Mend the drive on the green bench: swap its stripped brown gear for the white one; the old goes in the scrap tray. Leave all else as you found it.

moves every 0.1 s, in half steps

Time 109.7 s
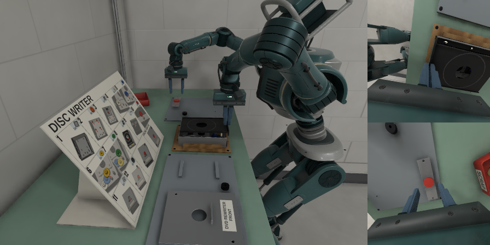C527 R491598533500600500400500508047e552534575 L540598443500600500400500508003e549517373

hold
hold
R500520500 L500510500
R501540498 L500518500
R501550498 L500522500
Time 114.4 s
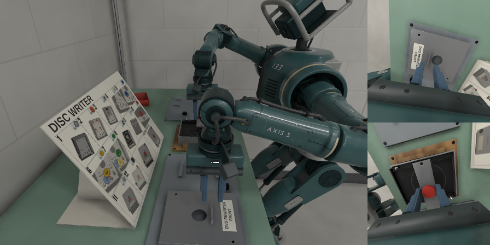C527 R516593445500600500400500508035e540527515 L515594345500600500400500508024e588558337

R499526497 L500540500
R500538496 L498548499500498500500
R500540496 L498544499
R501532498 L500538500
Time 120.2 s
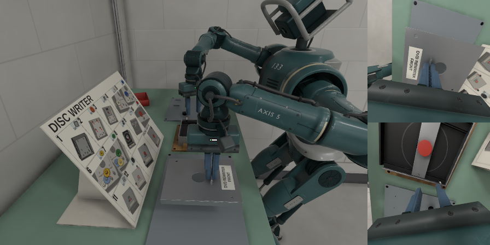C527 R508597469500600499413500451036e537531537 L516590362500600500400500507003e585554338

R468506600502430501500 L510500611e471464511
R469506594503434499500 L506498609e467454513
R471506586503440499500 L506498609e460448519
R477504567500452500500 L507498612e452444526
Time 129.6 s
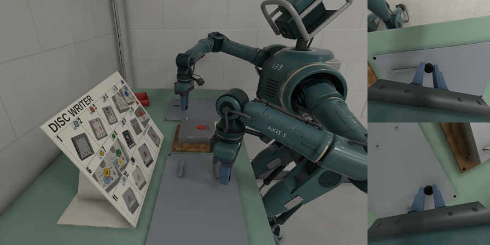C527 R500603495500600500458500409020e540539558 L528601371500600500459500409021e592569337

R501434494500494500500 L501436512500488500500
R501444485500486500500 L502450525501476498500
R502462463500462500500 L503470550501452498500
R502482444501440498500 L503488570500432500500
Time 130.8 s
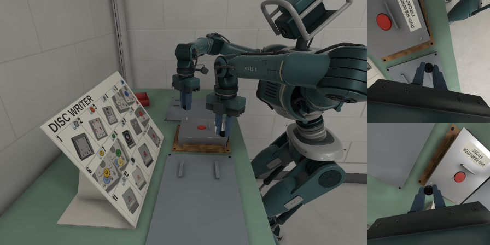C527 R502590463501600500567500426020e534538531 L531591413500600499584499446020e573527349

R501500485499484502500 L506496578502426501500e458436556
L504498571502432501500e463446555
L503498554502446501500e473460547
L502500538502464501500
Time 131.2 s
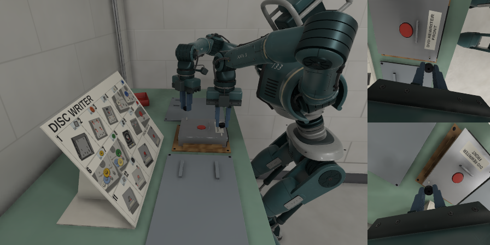C527 R501591462500600500570500429020e534538529 L532590426500600499599500488020e565514361

L502498519502482501500
L500500504
hold
hold
hold
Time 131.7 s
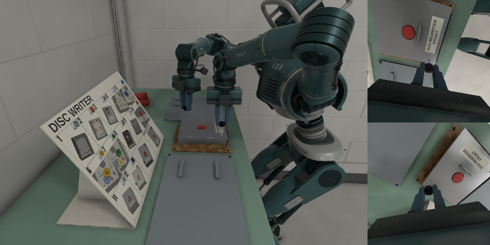C527 R501590462500600500570500429020e534538529 L532590427500600500600500493020e565513363

hold
R500514500 L500512500
R502526501 L500526500
R504532502 L501532498
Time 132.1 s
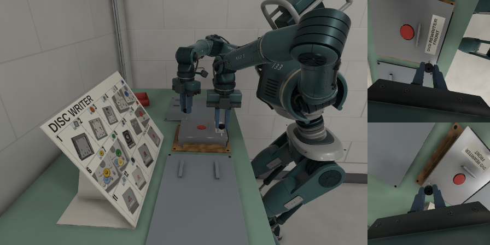C527 R502594462500600500570500429020e534539529 L532594427500600500600500493020e564513363

R504528502 L503528499
R503524499 L501522498
R500520500 L500518500
R500518500 L500518500
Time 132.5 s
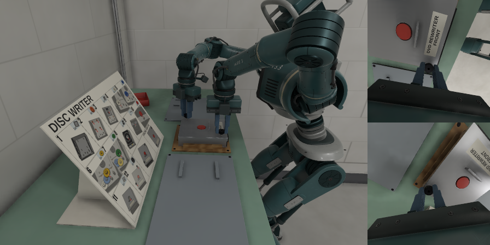C527 R502599462500600500570500429020e533542530 L533598427500600500600500492020e562514364

R500516500 L500518500
hold
hold
R500504500500544500500 L498504499500544500500
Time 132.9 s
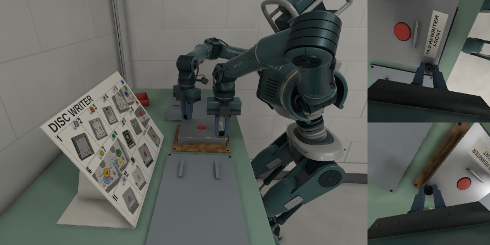C527 R502600462500600500568500427020e533543530 L533599427500600500599500490020e561514364

R500504500500588500500e504486497 L498504499500588500500
R500504500500608500500 L498504499500610500500
R500504500498610499500 L498504499500612500500e490530484
R500502500498612499500 L498504499500612500500
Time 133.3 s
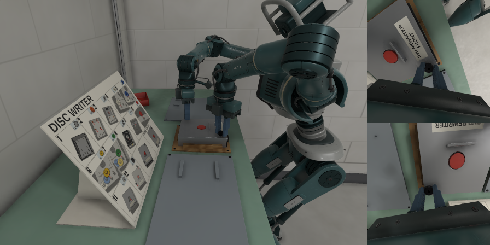C527 R502600462499600500498500400020e534540530 L533600427500600500564500423020e559519361

R499502502499610497500 L498504499501610498500
R499502502499610497500e505482494 L498504499500610500500e492524489
R499502502500610500500 L498504499500610500500
R499502502500612500500 L498504499502612501500
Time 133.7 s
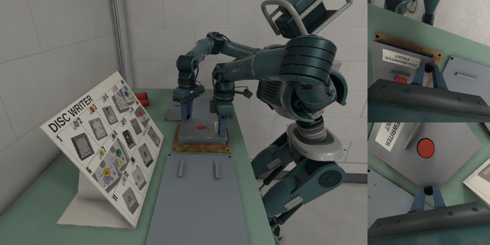C527 R502600462500600500427500432020e535536529 L533600427500600500489500401020e558523359

R499502502500610500500 L498504499500610500500e493522490
R499502502500610500500 L498504499500612500500
R499502502500610500500 L498504499501612498500
R499502502500608500500 L497504501500610500500
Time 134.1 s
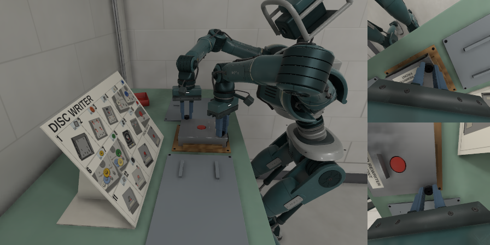C527 R502600462500600500400500506020e536533528 L533600427500600500421500439020e557527358

R499502502500610500500e509476491 L499504502502610501500e494520493
R499502502500610500500 L499504502503612499500
R499502502500610500500 L500504500501612498500
R499502502498610499500 L500502500500610500500e501496503
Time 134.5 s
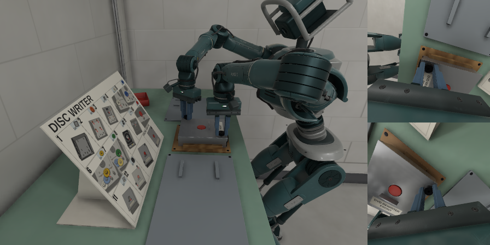C527 R502600462500600500427500569020e538529526 L533600427500600500400500504020e556530357

R499502502498610499500 L500502500500612500500
R499502502500608500500e512476484 L500502500500612500500
R499502502500608500500 L500502500501610498500e500500500
R497502501500610500500 L500502500501610498500
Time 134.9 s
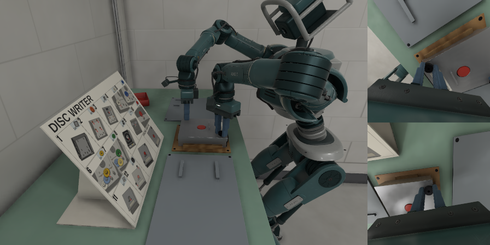C527 R502600462500600499499501600020e540524523 L533600427500600500434500575020e556529357

R497502501500610500500 L500502500500610500500
R497502501500610500500 L500502500502610501500
R497502501500610500500 L500502500501610498500e500496500
R497502501500610500500e507490490 L500502500501610498500
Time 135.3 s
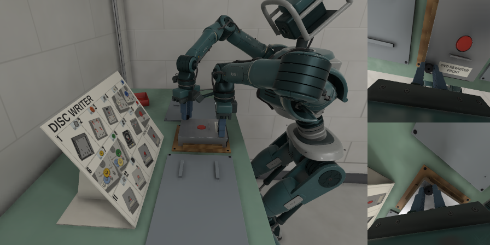C527 R502600462500600500578500563020e543519519 L532600427500600500518500598020e556530357

R497502501500610500500e500500500 L500502500500610500500
R497502501498610499500 L501502498500610500500
R497502501498602499500 L501502498501602498500
R497502501500566500500 L501502498500566500500
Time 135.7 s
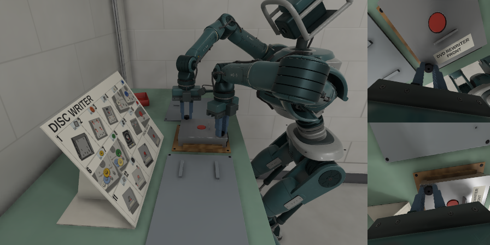C527 R502600462501600499600499493020e544518518 L533600427500600500580500560020e555531357

L501502498500524500500
hold
hold
R497502501502456501510 L501502498501454498510
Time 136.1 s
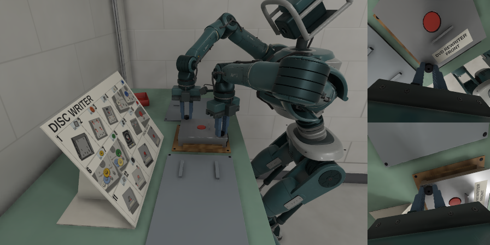C527 R502600462500600499600500491020e545517517 L533600427500600500581500558021e555531357

R497502501502412501508 L501502498500408500508
R498502499500390500500 L498500499500388500500e505488504
R500500500500390500500 L499498502498388499500
R500498500500390500500 L500498500498388499500
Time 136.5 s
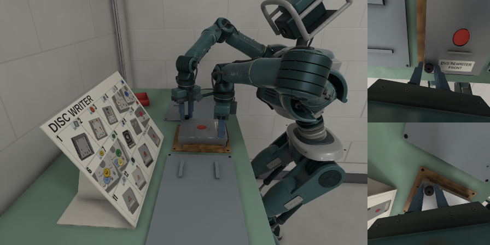C527 R502601462501600500577500564028e541522521 L533600427500600500515500599028e556529357

R500500500500392500500 L500500500500390500500e505488504
R500500500499392502500 L500500500500390500500
R501500498501392503500 L500500500498390499500
R500500500502392501500 L499500502498388499500e501484507
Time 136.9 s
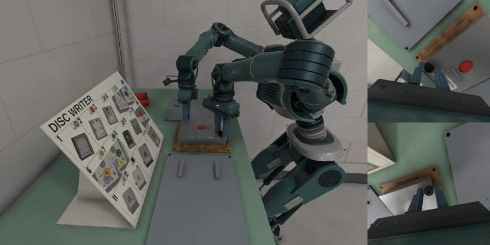C527 R502600462500600500509500600028e539526525 L533600427501600500439500579028e557525359

R500500500500392500500 L500500500499388502500
R500500500500392500500 L501500498500388500500
R503500499500392500500 L500500500500388500500
R501500498500392500500 L500500500498390499500
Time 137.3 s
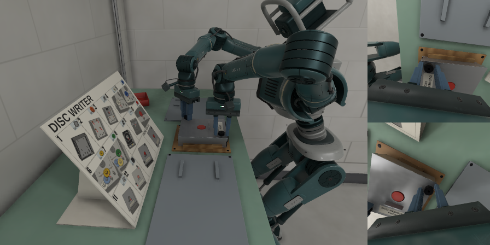C527 R502600462500600500436500576028e536531527 L533600427500600500400500510028e559521360

R500500500502392501500 L500500500498390499500e504482511
R500502500502392501500 L500500500500388500500
R500500500500392500500e496512505 L500500500500388500500
R500500500500392500500 L500500500498390499500
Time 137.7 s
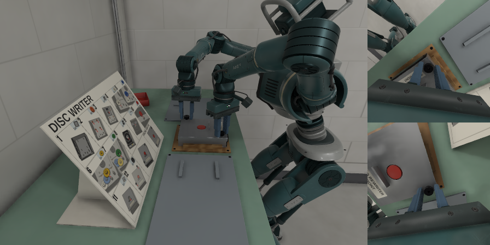C527 R502601462500600500402500518028e535535528 L533600427500600500418500442028e560517362

R500500500500392500500 L499500502498390499500
R500502500500392500500 L499500502500390500500e504492506
R500500500500394500500 L500500500500390500500e503498499
R500500500500392500500 L501500498500390500500e500504496
